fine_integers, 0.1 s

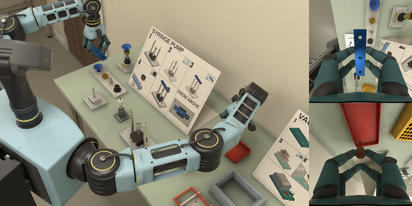R 631 -364 117, 19 32 -93, -86 51 0, 16, tips 19 -16 130, 19 16 131, -19 6 127, -19 -5 127. L 558 231 241, 0 0 -100, 94 -33 0, 18, tips 19 16 130, 19 -18 131, -19 -17 131, -19 17 131. Base. Camera -255 -612 1069, 59 40 -70, 56 -83 0
63097,-36421,11693,-13833,24268,2679,1551,1872,-1557,13026,1857,1614,13114,-1857,639,12692,-1857,-452,12681,55845,23140,24092,-25636,-18102,-55,1786,1865,1616,13046,1857,-1790,13064,-1857,-1742,13082,-1857,1674,13052,0,0,0

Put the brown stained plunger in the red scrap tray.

62595,-37076,9594,-13922,24254,2713,85,1873,51,12331,1857,-1002,11832,-1857,-721,11986,-1857,905,11914,55835,23148,24117,-25633,-18099,-62,320,1859,43,12410,1857,697,11913,-1857,786,11930,-1857,-645,12038,-5,3,1
